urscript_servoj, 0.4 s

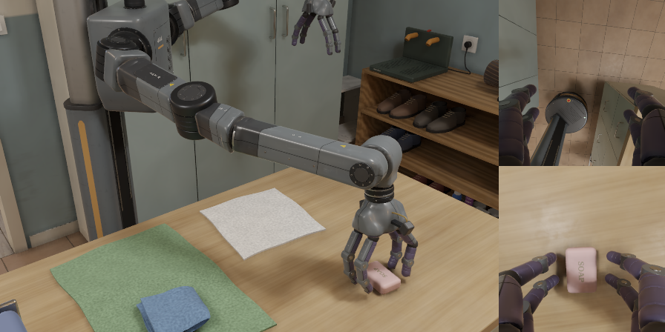R joints 78 44 -68 23 -111 79 -58, 772 -621 26, 11 -14 -98, -80 -60 0, 84, tips 22 -52 176, 22 52 176, -22 51 176, -22 -52 176. L joints 107 70 -91 88 -84 106 -22, 586 391 257, 0 0 -100, 76 -65 0, 151, tips 22 88 176, 22 -88 176, -22 -88 176, -22 88 176. Torso joints 602. Camera 627 -1550 759, -13 88 -46, 99 14 -1
servoj([1.3670, 0.7753, -1.1890, 0.4082, -1.9339, 1.3788, -1.0199]) # right
rq_move(113) # right
set_thumb([0.022, -0.052, 0.176]) # right
set_index([0.022, 0.052, 0.176]) # right
set_middle([-0.022, 0.051, 0.176]) # right
set_ring([-0.022, -0.052, 0.176]) # right
servoj([1.8730, 1.2291, -1.5859, 1.5374, -1.4728, 1.8443, -0.3807]) # left
rq_move(0) # left
set_thumb([0.022, 0.088, 0.176]) # left
set_index([0.022, -0.088, 0.176]) # left
set_middle([-0.022, -0.088, 0.176]) # left
set_ring([-0.022, 0.088, 0.176]) # left
set_torso([0.602])

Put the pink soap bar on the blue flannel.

servoj([1.3644, 0.7751, -1.1883, 0.4067, -1.9330, 1.3740, -1.0211]) # right
rq_move(136) # right
set_thumb([0.022, -0.043, 0.176]) # right
set_index([0.022, 0.043, 0.176]) # right
set_middle([-0.022, 0.043, 0.176]) # right
set_ring([-0.022, -0.043, 0.176]) # right
